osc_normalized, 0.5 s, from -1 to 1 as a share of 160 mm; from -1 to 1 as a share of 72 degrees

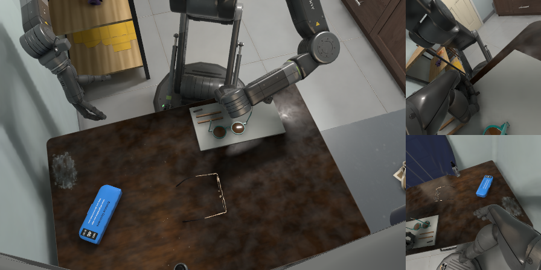R 478 -217 184, -29 68 -68, 93 4 -36, 96, tips 15 -12 123, 21 106 124, 4 106 125, -13 107 122, -28 104 102. L 336 154 4, 0 0 -100, 96 29 0, 0, tips 18 -36 106, 19 -53 108, 7 -44 67, -10 -40 60, -21 -40 54. Base. Camera 966 149 1019, -44 -6 -89, -16 99 1

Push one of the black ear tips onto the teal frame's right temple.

[0.000, 0.000, 0.000, 0.000, 0.000, 0.000, -1.00, 0.000, 0.000, 0.000, 0.000, 0.000, 0.000, 0.000, 0.000, 0.000, 0.000, 0.000, 0.000, 0.000, 0.000, 0.000, 0.042, 0.044, 0.307, -0.088, -0.162, 0.131, 1.00, 0.000, 0.000, 0.000, 0.000, 0.000, 0.000, 0.001, -0.007, -0.015, -0.006, -0.010, -0.009, -0.001, -0.004, -0.006, 0.000, 0.000, 0.000]
